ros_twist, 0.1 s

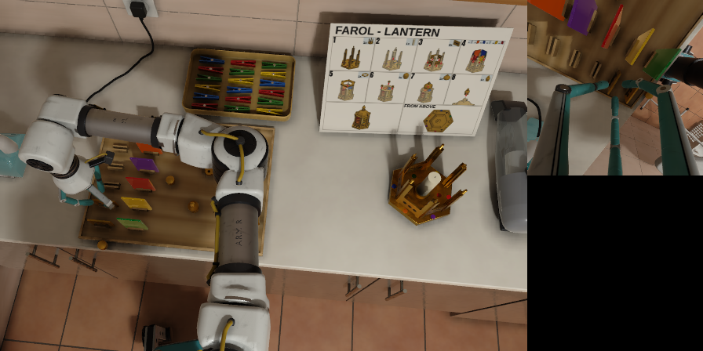R 479 75 974, 0 0 -100, -97 26 0, 30, tips 0 -21 200, 19 11 200, -19 11 200. Base. Camera 63 -264 2041, 36 -6 -93, -16 -99 0

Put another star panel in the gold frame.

twist: {linear: {x: 0.003, y: -0.002, z: -0.074}, angular: {x: 0.00, y: 0.00, z: 0.00}}
gripper: {position: 0.029}
thumb: {thumb_x: 0.000, thumb_y: 0.000, thumb_z: 0.000}
index: {index_x: 0.000, index_y: 0.000, index_z: 0.000}
middle: {middle_x: 0.000, middle_y: 0.000, middle_z: 0.000}
cmd_vel: {linear: {x: 0.000, y: 0.000}, angular: {z: 0.00}}
